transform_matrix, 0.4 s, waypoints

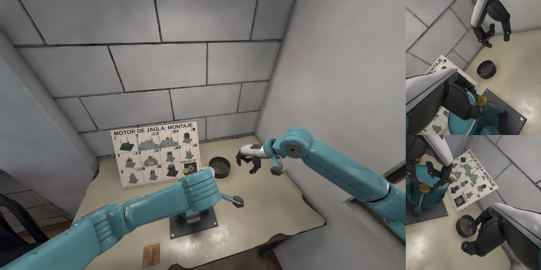R 469 -189 987, 0 1 -100, 75 66 0, 23, tips 15 20 124, 15 74 126, 6 43 74. L 385 -30 973, 0 0 -100, -100 8 0, 21, tips 15 -22 125, 15 -71 125, 6 -44 74. Base. Camera 135 -3 1432, 77 -3 -63, -4 -100 0
right matrix: -0.659 0.752 -0.002 0.469 0.752 0.659 0.006 -0.189 0.006 0.002 -1.000 0.987; gripper: 0.023; thumb: 0.015 0.020 0.124; index: 0.015 0.074 0.126; middle: 0.006 0.043 0.074
left matrix: -0.080 -0.997 -0.004 0.385 -0.997 0.080 -0.003 -0.030 0.003 0.003 -1.000 0.973; gripper: 0.021; thumb: 0.015 -0.022 0.125; index: 0.015 -0.071 0.125; middle: 0.006 -0.044 0.074
base: 0.000 0.000 0.000

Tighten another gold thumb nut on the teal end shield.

right index: 0.015 0.073 0.126
left matrix: -0.155 -0.988 -0.003 0.390 -0.988 0.155 -0.005 0.003 0.005 0.002 -1.000 1.010; thumb: 0.015 -0.021 0.125; index: 0.015 -0.072 0.126; middle: 0.006 -0.044 0.073
